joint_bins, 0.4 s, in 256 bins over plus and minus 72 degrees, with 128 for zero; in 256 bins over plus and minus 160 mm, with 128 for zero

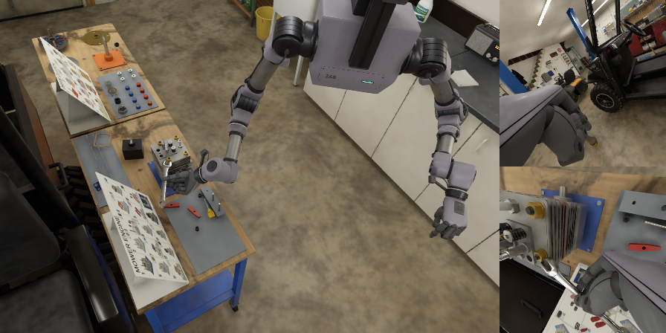R joints -13 20 82 -36 -71 -88, 304 -596 155, 21 -98 0, -13 -3 -99, 0, tips 15 38 124, 21 54 124, 5 52 125, -12 43 55, -28 40 51. L joints -24 41 123 23 -36 23, 435 359 270, 32 -14 -94, -94 9 -34, 0, tips 21 -44 80, 20 -47 125, 5 -44 74, -11 -40 66, -27 -37 60. Torso joints 671. Base. Camera 1048 -277 1256, -62 -1 -78, -12 99 9

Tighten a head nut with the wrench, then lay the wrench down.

129 128 126 127 129 129 0 128 128 128 128 127 127 128 128 128 128 128 128 128 128 128 128 128 128 128 128 128 0 128 128 128 128 128 128 128 128 128 128 128 128 128 128 128 128 128 128 128
